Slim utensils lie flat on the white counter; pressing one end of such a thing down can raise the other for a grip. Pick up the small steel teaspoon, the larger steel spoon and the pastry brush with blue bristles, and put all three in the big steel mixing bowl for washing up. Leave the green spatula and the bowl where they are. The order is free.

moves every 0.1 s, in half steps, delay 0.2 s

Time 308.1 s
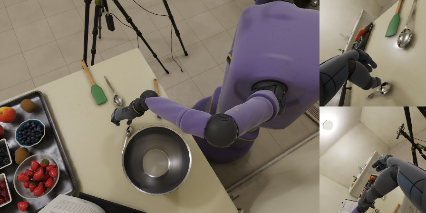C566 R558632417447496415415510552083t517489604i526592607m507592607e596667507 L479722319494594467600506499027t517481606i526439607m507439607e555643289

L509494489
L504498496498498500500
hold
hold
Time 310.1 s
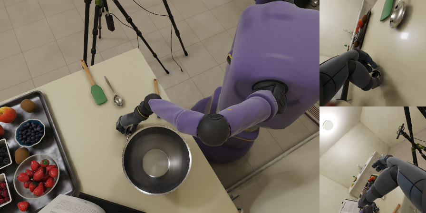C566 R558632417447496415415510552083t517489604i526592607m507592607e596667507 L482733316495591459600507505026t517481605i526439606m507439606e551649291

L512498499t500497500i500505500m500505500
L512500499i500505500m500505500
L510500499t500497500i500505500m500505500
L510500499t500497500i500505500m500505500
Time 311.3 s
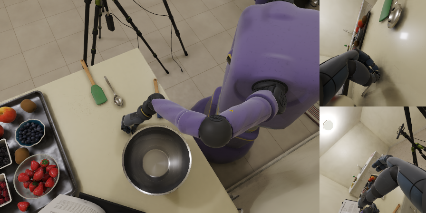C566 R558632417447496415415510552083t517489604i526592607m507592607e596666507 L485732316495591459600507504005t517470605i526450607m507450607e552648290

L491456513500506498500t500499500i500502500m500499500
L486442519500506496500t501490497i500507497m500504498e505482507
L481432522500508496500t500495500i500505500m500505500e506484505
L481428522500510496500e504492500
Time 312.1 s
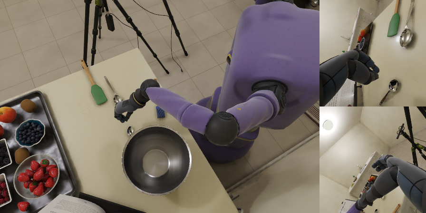C566 R558632417447497415415510552083t517489604i526592607m507592607e596666507 L478711323496591459600501493000t517466606i526455607m507455607e555642291

L500482504500502500500t502479490i500515491m500508496
L502494502t502487495i500509495m500505498
Lt500496498i500504498m500501499
Lt500501500i500500499m500499500
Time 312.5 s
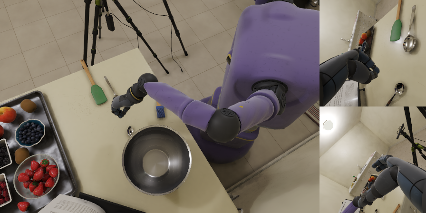C566 R558632417447496415415510552083t517489604i526592607m507592607e596666507 L477707324496591459600501491000t517462604i526458606m507458606e555640292

Li500500499
Li500501500
L507506495500498502500t500501500i500499500m500498501
L510522485500492504500t499508501i500492501m500492501
L510524485500490502500t499515501i500486501m500484502
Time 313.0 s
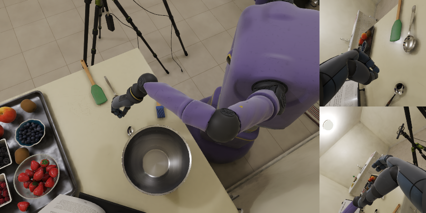C566 R558632417447496415415510552083t517489604i526592607m507592607e596666507 L477707324495591459600501492000t517465605i526456606m507456606e555640292

L507512491t500515501i500484500m500488500
L504500498m500489500
Li500495499m500495499
L502498500
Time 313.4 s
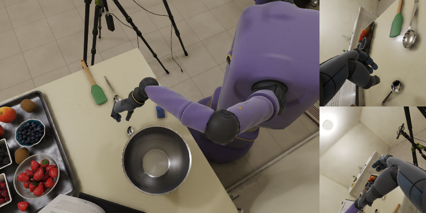C566 R558632417447496415415510552083t517489604i526592607m507592607e596666507 L478711322497591459600502497021t516478606i526442607m507442607e555641291

hold
L507518491500494504500
L517552472499484508500
L522572462497478508500e487532493
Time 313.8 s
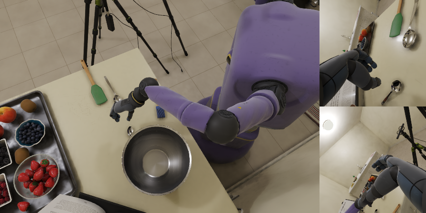C566 R558632417447496415415510552083t517489604i526592607m507592607e596666507 L478713321496591458600503498027t516481606i526438606m507438606e555642291

L520570468497482506500e484534496
L512556481500488504500e484532502
L507540493e485522508
L504528498e489512509
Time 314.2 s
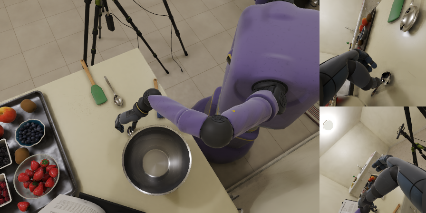C566 R558632417447497415415510552083t517489604i526592607m507592607e596667507 L482728315498590457599508511027t516481606i526438606m507438606e552649290

L504520500e489510511
L504514500e491512507
hold
L502504500500500500500
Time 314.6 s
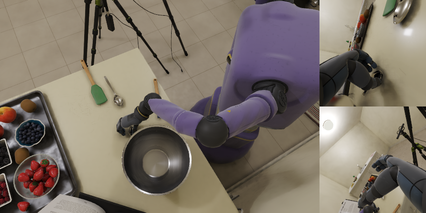C566 R558632417447496415415510552083t517489604i526592607m507592607e596666507 L482733314498590457599508512027t516481606i526439606m507439606e551650291

hold
Lt502499500
L502504502502502498500
L501502506506502499500
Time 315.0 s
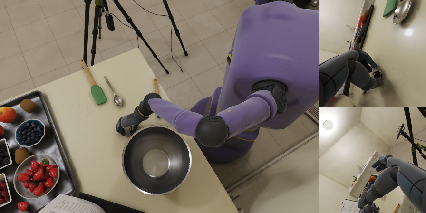C566 R558632417447496415415510552083t517489604i526592607m507592607e596667507 L482733315497590457599509512027t515482606i526439606m507439606e551651291

L500500514512500499500t503499500i500499501
L498500522520500500500
L497500526524502499500t503499500
L497500528526502499500
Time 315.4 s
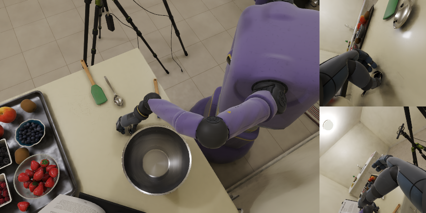C566 R558632417447496415415510552083t517489604i526592607m507592607e596667507 L481733317497593463599508512027t516481606i526438606m507438606e551651290

L497500528528502501500t503500500
L497500528528502501500
L497500528524502499500t504501500
L498500522520502500500
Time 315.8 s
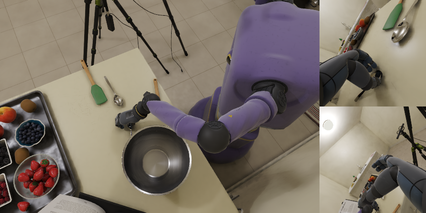C566 R558632417447496415415510552083t517489604i526592607m507592607e596667507 L480733324497599485599505512026t516480605i526438607m507438607e552653286

L498500516514502502500
L501500510508500501500
L501500506504500500500
hold
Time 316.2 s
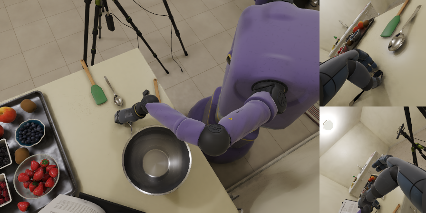C566 R558632417447496415415510552083t517489604i526592607m507592607e596667507 L479733328497600495599504512027t518481605i526438607m507438607e553654285

Lt501501501
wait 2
L506498501t500496500i500505500m500505500
L508498501t499495500
L508498501t499495500i500505500m500505500
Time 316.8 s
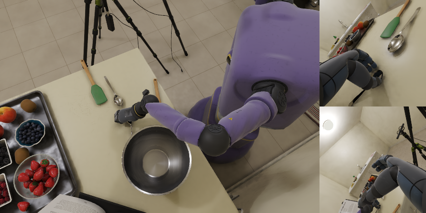C566 R558632417447496415415510552083t517489604i526592607m507592607e596667507 L479733328497600496599503512025t518479606i526439607m507439607e553654285

L508498501t499496500i500505500m500505500
L510500499t500495500i500505500m500505500
L510500499t500495500i500505500m500505500
L508500499t500496500i500505500m500505500
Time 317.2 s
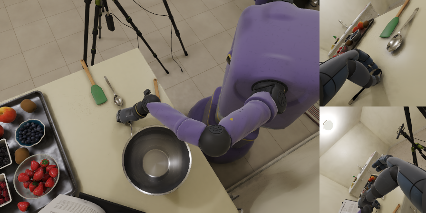C566 R558632417447496415415510552083t517489604i526592607m507592607e596667507 L480733328497600496599504512014t517475606i526445607m507445607e553654285

L508500501t499501500i500505500m500505500
L508500501i500501500m500506500
L508500499m500506500
L508498499t500494499i500504498m500502499
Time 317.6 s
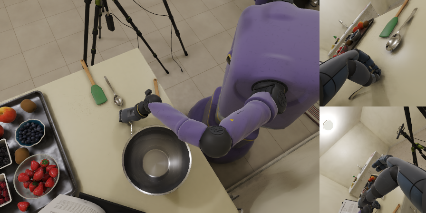C566 R558632417447496415415510552083t517489604i526592607m507592607e596666507 L482733329497600496599504512004t517471605i526451607m507451607e554654284

L504496500t500493499i500504498m500502499
L500482504500502500500t500492498i500505498m500502499
L497464508500506500500t501492498i500505498m500503499
L495440511500510500500t501492497i500507497e508482499
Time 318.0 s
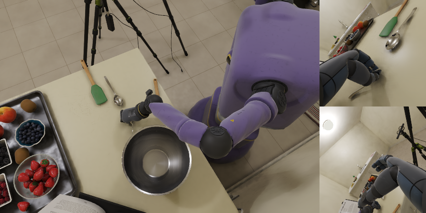C566 R558632417447496415415510552083t517489604i526592607m507592607e596666507 L482733328497600496599503511000t517468605i526453606m507453606e554654284

L493424513500512500500t501491497m500504498e510478499
L491418513500512500500t501490496i500508496e510474503
L491422513500512500500t501490496m500505498e507472509
L493438511500510500500t501489496i500509496e503482508
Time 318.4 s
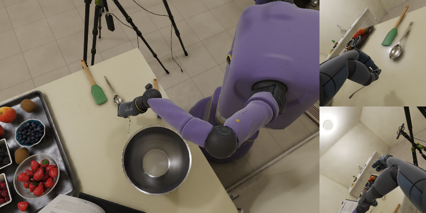C566 R558632417447496415415510552083t517489604i526592607m507592607e596666507 L480720331497600496600503504000t517467605i526454606m507454606e556650283

L497456508500506500500
L500478504t502487495i500510495m500505498
L502490502
Lt502485494i500511494m500506497
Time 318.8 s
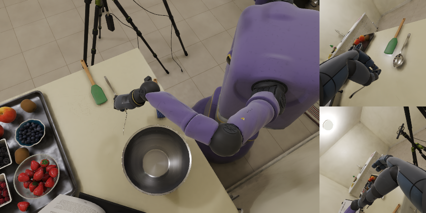C566 R558632417447496415415510552083t517489604i526592607m507592607e596667507 L478708333497600497600503498000t517467605i526454606m507454606e558646283

hold
Lt502483493i500512493
L504490498499500506500
L504480498501498512500t503482493i500513493m500507497
L506468499504494521500t503481492
L506458499505492529500t503480491i500514492m500508496
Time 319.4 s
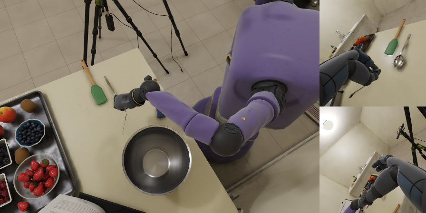C566 R558632417447496415415510552083t517489604i526592607m507592607e596666507 L479708333495600496600505498000t517467605i526454606m507454606e559645283

L508454497506490533500
L511454495506488533500t503479490i500516491
L513452487507486531500t503478489i500516490m500509495
L519452478509482529500e519520470
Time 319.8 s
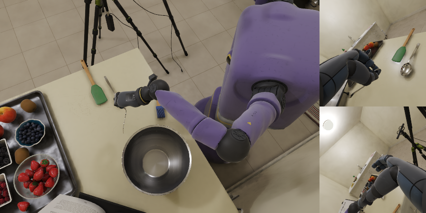C566 R558632417447496415415510552083t517489604i526592607m507592607e596666507 L479698332473596500596527505000t517466605i526454606m507454606e564645277

L530456465510476523500
L537462452511472513500
L543474440510468501500
L546484433509468489500
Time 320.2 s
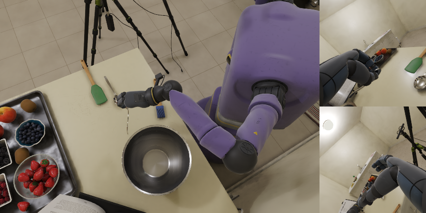C566 R558632417447496415415510552083t517489604i526592607m507592607e596666507 L483689326454589500587545522000t517466604i526454606m507454606e570650269

L545492435510472483500
L545500435510472479500
L543510436509474477500
L541518438509476475500
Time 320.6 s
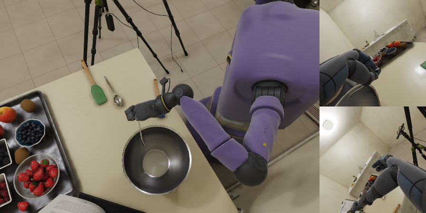C566 R558632417447496415415510552083t517489604i526592607m507592607e596667507 L492686314460591498582537543000t517466604i526454606m507454606e576654264

L538538444509476475500
L534560449511478475500
L524580464508484479500
L514590479506490483500
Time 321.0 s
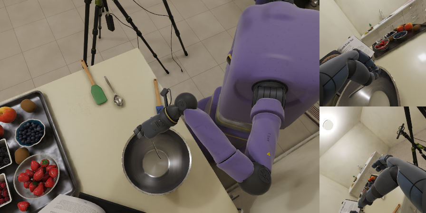C566 R558632417447496415415510552083t517489604i526592607m507592607e596667507 L501691300477597499577519560000t517466604i526454606m507454606e581662259

L507592489506494485500
L505588490505496487500
L505570494505496492500
L504550498502498496500e492506501
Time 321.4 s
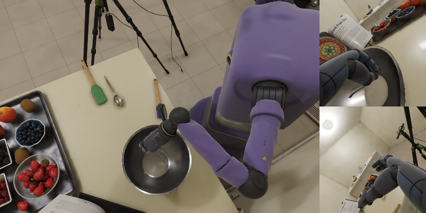C566 R558632417447497415415510552083t517489604i526592607m507592607e596667507 L504711294492600503573504568000t517466604i526454606m507454606e582669257

L504536500
L504528500
L502514500
Lt503483493i500513493m500507497
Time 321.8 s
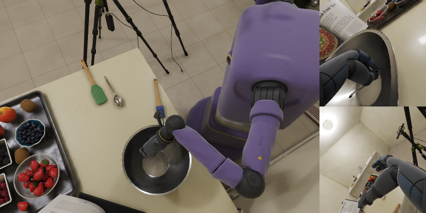C566 R557632417447497415415510552083t517489604i526592607m507592607e596667507 L505726293496600505572499569000t517466604i526454606m507454606e582672257

Lt501494498i500504498m500502499
Lt500501500i500499500m500499500
Lt500503500i500497500m500497500
Lt500505500i500495500m500495500
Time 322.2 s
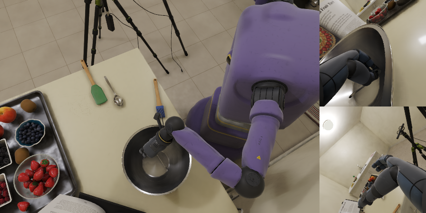C566 R558632417447497415415510552083t517489604i526592607m507592607e596667507 L505727293496600505572499569000t517467605i526453606m507453606e581672257

Lt500514500i500486499m500489499
Lt500512501i500488500m500488500
Lt500507501i500492500m500492500
hold
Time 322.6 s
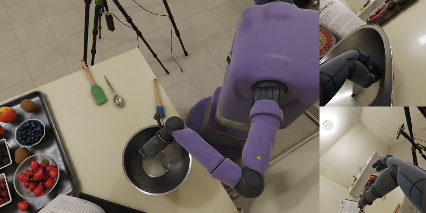C566 R558632417447497415415510552083t517489604i526592607m507592607e596667507 L505727293496600505572499569010t517473605i526447606m507447606e581672257

hold
hold
hold
L504496500
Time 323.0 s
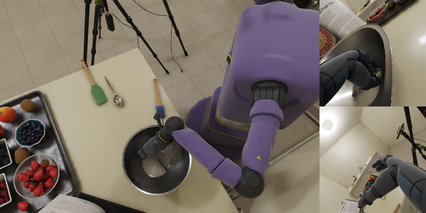C566 R558632417447497415415510552083t517489604i526592607m507592607e596667507 L505727293496600505572499569025t517480606i526439606m507439606e581672257

hold
hold
hold
L504478498500500502500t500504500i500496500m500496500
